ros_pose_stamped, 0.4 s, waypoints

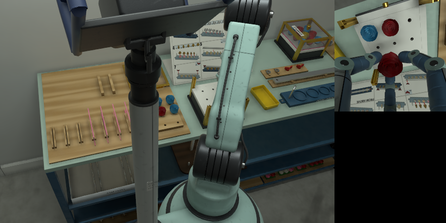R 387 -264 185, 0 1 -100, 72 70 1, 30, tips 0 -23 146, 20 12 146, -20 11 146. Base. Camera -389 317 1030, 60 -26 -75, -32 -94 7
pose: {position: {x: 0.3872, y: -0.2642, z: 0.1851}, orientation: {x: -0.390, y: -0.921, z: -0.005, w: 0.002}}
gripper: {position: 0.0304}
thumb: {thumb_x: 0.0000, thumb_y: -0.0234, thumb_z: 0.1462}
index: {index_x: 0.0203, index_y: 0.0115, index_z: 0.1461}
middle: {middle_x: -0.0199, middle_y: 0.0111, middle_z: 0.1462}
base: {forward: 0.0000, left: 0.0000, turn_left: 0.000}

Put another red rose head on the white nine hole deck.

pose: {position: {x: 0.3966, y: -0.3034, z: 0.1491}, orientation: {x: -0.391, y: -0.921, z: -0.002, w: 0.000}}
gripper: {position: 0.0156}
thumb: {thumb_x: 0.0000, thumb_y: -0.0177, thumb_z: 0.1442}
index: {index_x: 0.0119, index_y: 0.0070, index_z: 0.1423}
middle: {middle_x: -0.0116, middle_y: 0.0067, middle_z: 0.1426}
base: {forward: 0.0000, left: -0.0001, turn_left: 0.000}
